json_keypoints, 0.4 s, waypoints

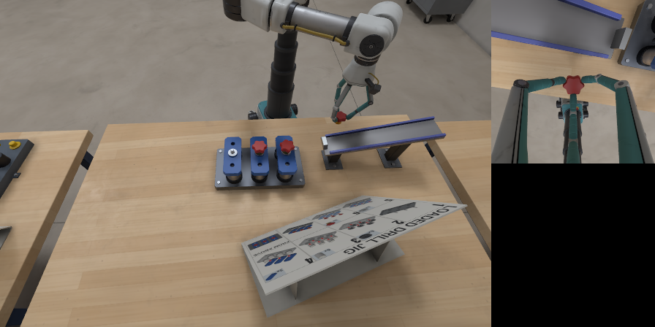R 614 -49 119, 1 0 -100, -56 -83 -1, 37, tips 0 -24 198, 23 13 199, -21 12 199. Base. Camera 1067 -494 679, -53 12 -84, 26 96 -3
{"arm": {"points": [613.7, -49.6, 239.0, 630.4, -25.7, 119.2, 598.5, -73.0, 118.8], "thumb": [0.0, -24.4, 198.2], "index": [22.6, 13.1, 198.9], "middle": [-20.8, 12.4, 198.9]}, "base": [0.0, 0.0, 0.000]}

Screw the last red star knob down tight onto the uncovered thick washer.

{"arm": {"points": [627.9, -174.6, 278.6, 627.3, -152.8, 158.8, 628.9, -195.1, 158.5], "thumb": [0.0, -5.9, 192.9], "index": [-2.2, -1.7, 189.9], "middle": [2.4, -2.2, 189.9]}, "base": [-0.1, 0.2, 0.000]}
